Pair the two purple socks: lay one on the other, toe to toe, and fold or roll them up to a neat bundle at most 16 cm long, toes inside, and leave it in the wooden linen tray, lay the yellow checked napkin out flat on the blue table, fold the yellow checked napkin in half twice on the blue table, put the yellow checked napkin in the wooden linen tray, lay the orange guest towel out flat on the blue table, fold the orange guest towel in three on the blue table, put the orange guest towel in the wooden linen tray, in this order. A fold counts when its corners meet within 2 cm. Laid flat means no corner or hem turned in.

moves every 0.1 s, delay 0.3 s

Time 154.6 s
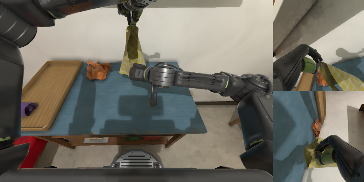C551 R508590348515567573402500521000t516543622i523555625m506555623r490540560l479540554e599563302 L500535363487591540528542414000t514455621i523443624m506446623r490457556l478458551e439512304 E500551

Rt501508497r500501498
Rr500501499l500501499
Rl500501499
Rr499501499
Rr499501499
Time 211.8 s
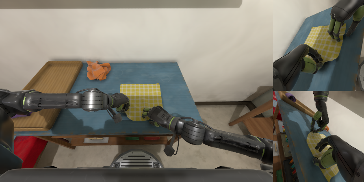C551 R519624303472591529436459565030t515524624i524569625m506569625r490540566l479539559e624590255 L487619314500600500435500424000t516458623i524445625m506445624r490457556l478458551e394566288 E500551

R500500509
R500500509
R500500509
R500500509t499499501
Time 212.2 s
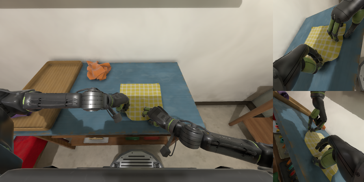C551 R519624305472591532439457567029t516525624i524569625m506569625r490540566l479539559e622593255 L487619314500600500435500424000t516458623i524445625m506445624r490457556l478458551e394566288 E500551

R500500510
R500500509
hold
R500501502t499498500
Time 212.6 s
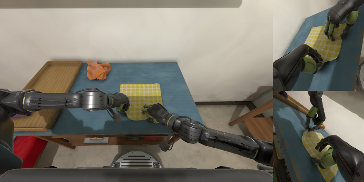C551 R519624309472591531439458567029t516525625i524569625m506569625r490540566l479539559e622592257 L487619314500600500435500424000t516458623i524445625m506445624r490457556l478458551e394566288 E500551

hold
Rt498497500
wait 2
R501502500 L500500500
Re500494498 Le501496500
Re499490497 Le501493499
Re498489494 Le501492498
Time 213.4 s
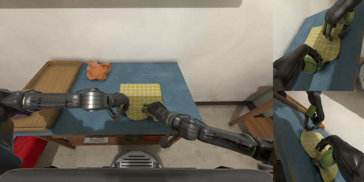C551 R519624310471590531439457567029t515525624i524569625m506569625r490540566l479539559e622592258 L487619314500600500435500424000t516458623i524445625m506445624r490457556l478458551e394566288 E500551

Rt498497501e497490493 Le501493497
R500501500t498496501e497491494 Le501493498
Re498493496 L500499500e501494498
hold
